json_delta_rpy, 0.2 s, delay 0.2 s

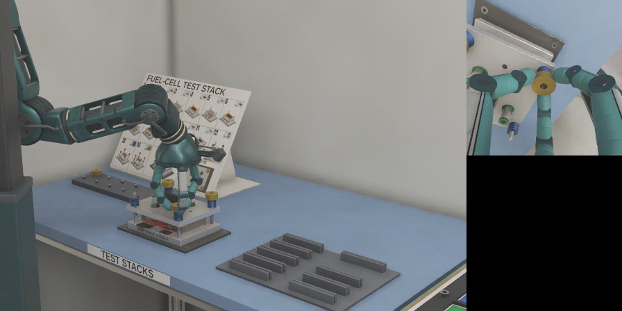R 79 -385 90, 0 1 -100, -72 69 0, 25, tips 0 -21 151, 18 10 152, -18 10 152. Base. Camera -1459 -525 641, 96 1 -27, 1 -100 0

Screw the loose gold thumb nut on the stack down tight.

{"arm": {"position": {"x": 0.2, "y": -0.7, "z": 1.0}, "rotation": {"roll": -0.3, "pitch": -0.3, "yaw": -10.9}, "grip": 0.18, "thumb": {"thumb_x": 0.0, "thumb_y": -1.9, "thumb_z": 0.5}, "index": {"index_x": 3.7, "index_y": 2.1, "index_z": 0.6}, "middle": {"middle_x": -3.6, "middle_y": 2.5, "middle_z": 0.5}}}
